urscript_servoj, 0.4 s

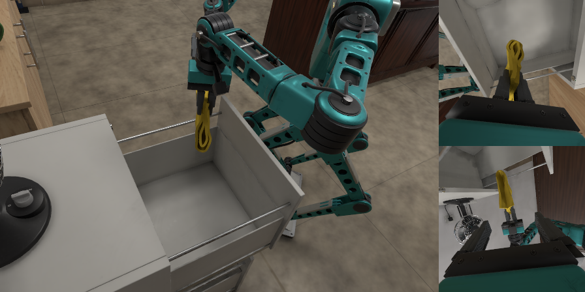R joints 86 11 -106 86 1 31 78, 378 196 833, -29 93 -22, -95 -30 0, 94. L joints 84 87 -80 123 91 -93 -35, 340 375 809, 2 1 -100, 94 33 2, 15. Torso joints 28. Camera 195 942 1326, 11 -66 -74, -95 -28 11
servoj([1.4967, 0.1936, -1.8533, 1.5004, 0.0123, 0.5325, 1.3568]) # right
rq_move(0) # right
servoj([1.4730, 1.5218, -1.3939, 2.1406, 1.5912, -1.6231, -0.6125]) # left
rq_move(214) # left
set_torso([0.028])

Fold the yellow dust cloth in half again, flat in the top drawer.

servoj([1.5620, 0.1796, -1.9036, 1.5062, 0.0047, 0.5203, 1.4100]) # right
servoj([1.3949, 1.5402, -1.4431, 2.1095, 1.4986, -1.4929, -0.6507]) # left
rq_move(219) # left
